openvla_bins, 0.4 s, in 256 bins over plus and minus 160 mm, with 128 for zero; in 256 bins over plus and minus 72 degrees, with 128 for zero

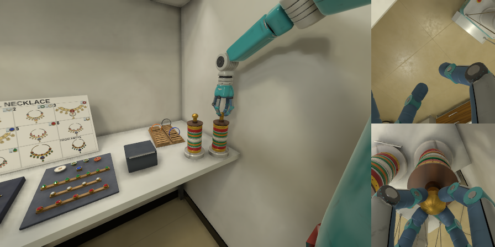R 165 -47 655, 0 93 36, 73 25 -64, 21, tips 0 -17 121, 17 0 121, 0 17 121, -18 0 121. L -462 -46 -59, 0 94 35, 81 -21 55, 23, tips 0 18 123, 96 0 109, 0 -18 123, -96 0 109. Base. Head -46 21. Camera 1194, 0 -94 -35

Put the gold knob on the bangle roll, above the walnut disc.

128 123 127 128 126 127 56 128 112 136 152 130 141 128 151 141 103 130 142 128 128 128 128 128 128 47 128 128 128 128 128 128 128 128 128 128 128 128 128 128 128 128 128
